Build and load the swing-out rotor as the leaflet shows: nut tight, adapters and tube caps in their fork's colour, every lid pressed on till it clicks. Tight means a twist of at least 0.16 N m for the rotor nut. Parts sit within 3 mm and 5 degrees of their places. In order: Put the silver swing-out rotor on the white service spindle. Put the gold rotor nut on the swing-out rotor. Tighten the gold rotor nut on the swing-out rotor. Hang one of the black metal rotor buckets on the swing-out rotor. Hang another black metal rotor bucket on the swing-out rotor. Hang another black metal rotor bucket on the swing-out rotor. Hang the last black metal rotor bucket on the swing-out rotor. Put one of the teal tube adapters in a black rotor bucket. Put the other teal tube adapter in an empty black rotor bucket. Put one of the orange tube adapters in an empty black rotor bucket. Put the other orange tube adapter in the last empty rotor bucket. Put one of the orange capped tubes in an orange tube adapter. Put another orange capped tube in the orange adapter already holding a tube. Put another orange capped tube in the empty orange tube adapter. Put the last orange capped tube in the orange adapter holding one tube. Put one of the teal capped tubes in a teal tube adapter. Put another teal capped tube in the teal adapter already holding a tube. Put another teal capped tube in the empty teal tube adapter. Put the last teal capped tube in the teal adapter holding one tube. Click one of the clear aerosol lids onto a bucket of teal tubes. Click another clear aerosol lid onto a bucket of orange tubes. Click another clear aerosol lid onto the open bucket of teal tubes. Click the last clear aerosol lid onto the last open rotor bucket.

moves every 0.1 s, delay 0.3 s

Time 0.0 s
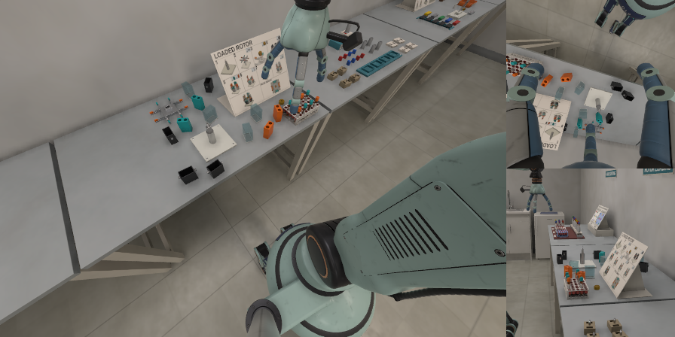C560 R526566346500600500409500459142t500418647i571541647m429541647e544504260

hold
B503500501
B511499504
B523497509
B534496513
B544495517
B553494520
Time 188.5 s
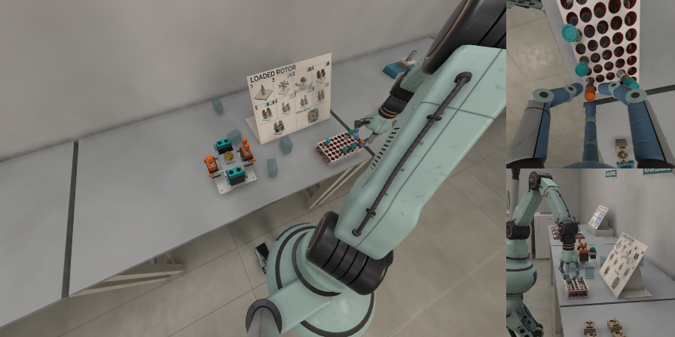C560 R618643363500600500534500594028t500478646i519511646m481511646e575526310

Rt500510500i491495500m509495500
Rt500503499i496498498m504497498
Rt500503500i497498500m503498500
Rt500504500i496498500m504498500
Rt500503501i498499501m503499501
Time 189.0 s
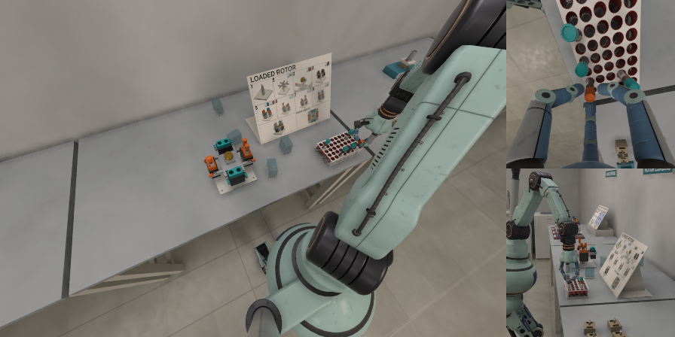C560 R618643363500600500534500594017t500484646i514508646m486508646e575526310

Rt500504500i496498500m503498500
Rt500503498i495497497m505497497
Rt500508495i489494493m511494493
Rt500512493i485491490m516491490
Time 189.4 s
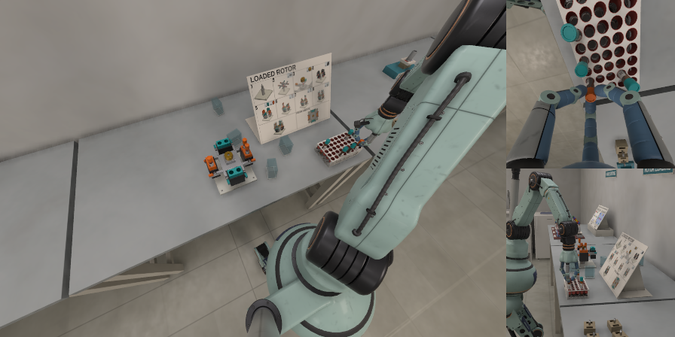C560 R618643363500600500534500594014t500485647i513508647m487507647e575526310

Rm514492491
R500493500i487492492
R500482500
R499469499
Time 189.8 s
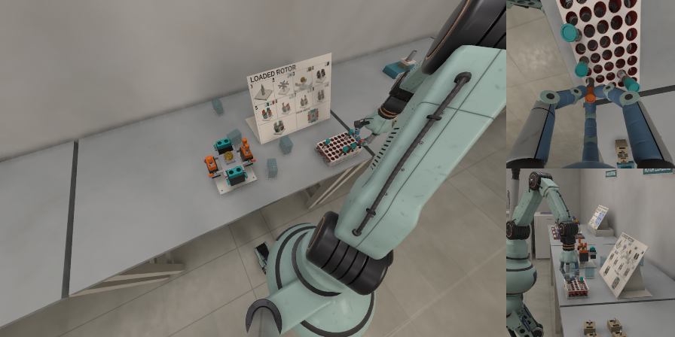C560 R618643363500600500534500594010t500486646i511507645m489507646e575526310

R498456499
R493448499
R483446499500500501500
R470453498501500502500
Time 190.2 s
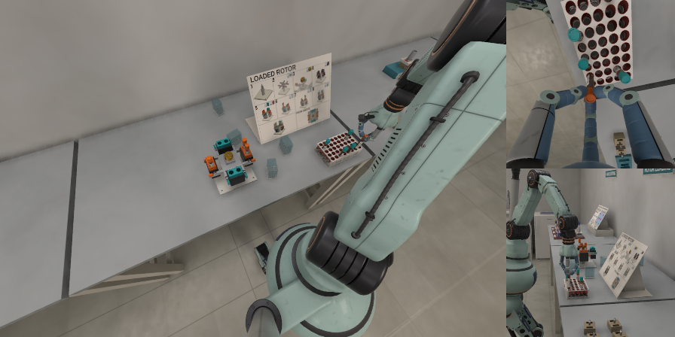C560 R617630362500600500534500594010t500486646i511507645m489507645e571521304

R457464498501501503500
R446475497501501504500
R441484495501500504500
R440489494501500503500
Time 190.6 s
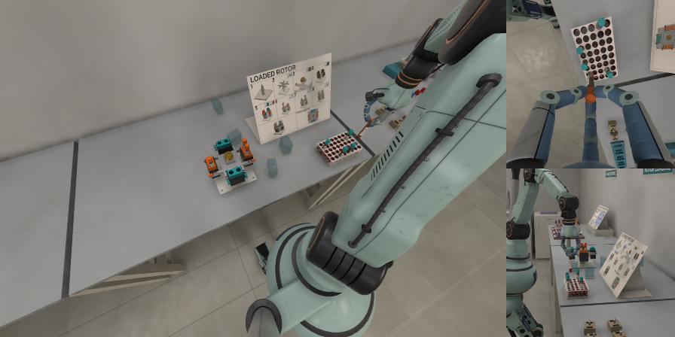C560 R605610362498600502534499594010t500486646i511507645m489507645e561513294

R440490494501501502500
R440491493
R439491492
R440490492499500501500m513491492
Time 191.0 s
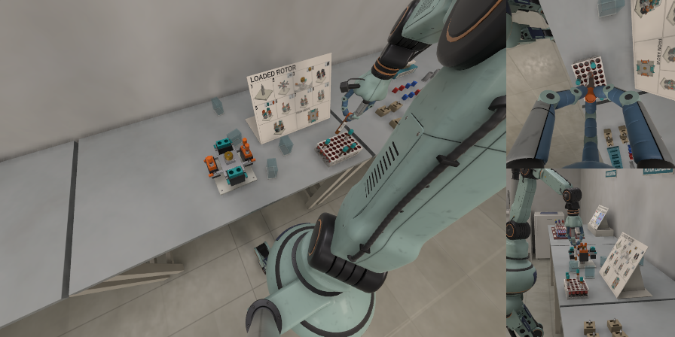C560 R579603360495600504535498594010t500486646i511507645m489507645e550508283

R441490492
R441491492499500500500
R440491491498501499500
R439491491
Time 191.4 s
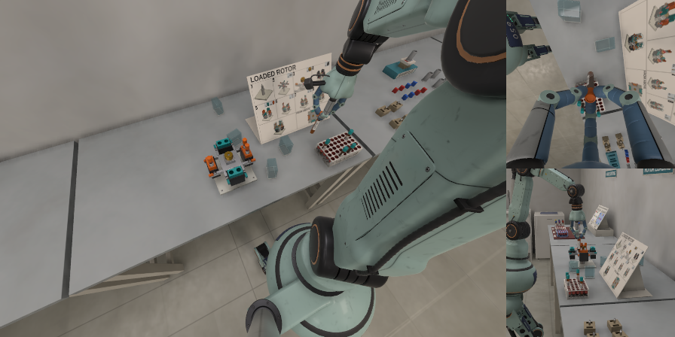C560 R556599357495600504536498593010t500486646i511507645m489506645e545506276

R439492491499500500500
R439494490499500500500
R439495489499501500500
R440497489499501500500
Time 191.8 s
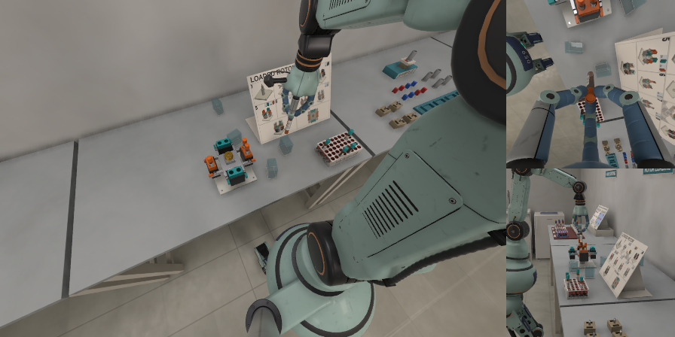C560 R526595353498600502536499593010t500486646i511507645m489506645e542505270

R439500488499500500500
R439504487498500500500i488491492
R439508486
R440513485
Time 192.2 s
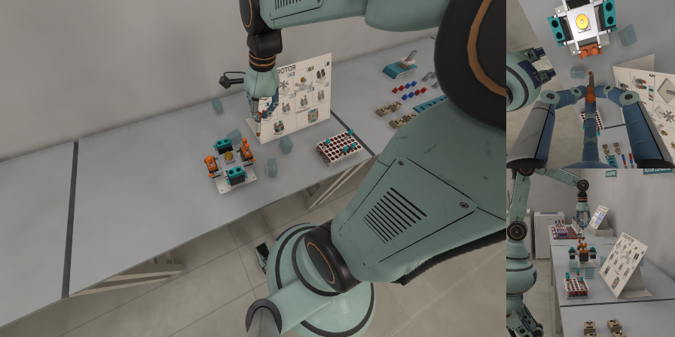C560 R503593349500600501537499593010t500486646i511507645m489506645e540506272

R443518484500501500500
R449522484
R457525487
R469524490
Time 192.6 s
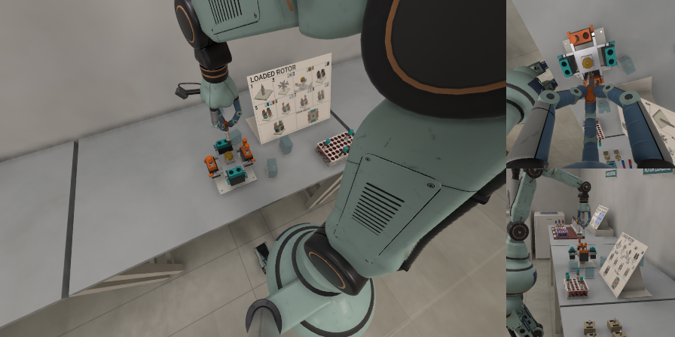C560 R474598342501600500538499592010t500486646i511506645m489506645e530509280

R482521495
R492515498
R497508499
hold
